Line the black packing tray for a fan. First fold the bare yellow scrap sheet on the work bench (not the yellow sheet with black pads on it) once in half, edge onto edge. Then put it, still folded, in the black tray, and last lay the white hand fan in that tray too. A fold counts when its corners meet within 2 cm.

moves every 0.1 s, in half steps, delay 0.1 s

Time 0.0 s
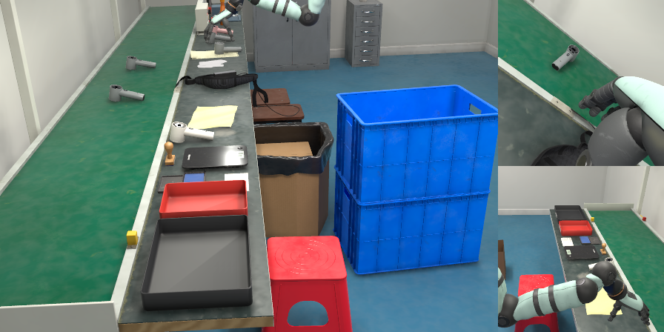C525 R465643898500600500400500497096t515488623i526605624m505606625r484606622l460602603e566621905

hold
B500503500
B500510500
B500520500
B500530500
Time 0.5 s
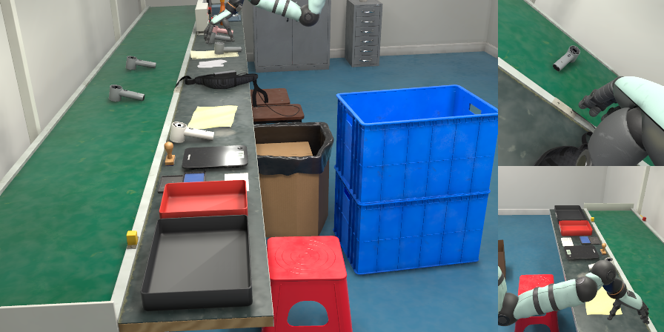C525 R465643896500600500400500497096t515488623i526605624m505606625r484606622l460602603e567621903

B500540500
B500548500
B500554500
B499559500
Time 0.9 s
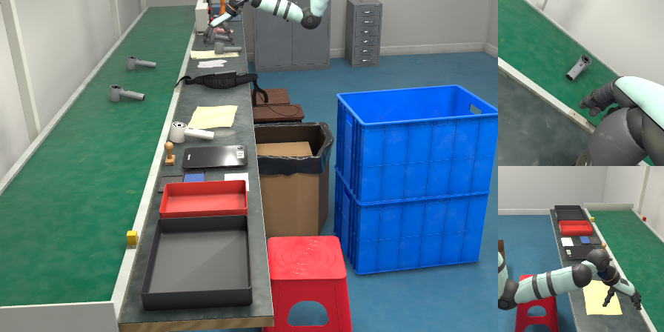C525 R465643877500600500400500497096t515488623i526605624m505606625r484606622l460602603e567621887

B499564500
B500566500
B500567500
B500566500
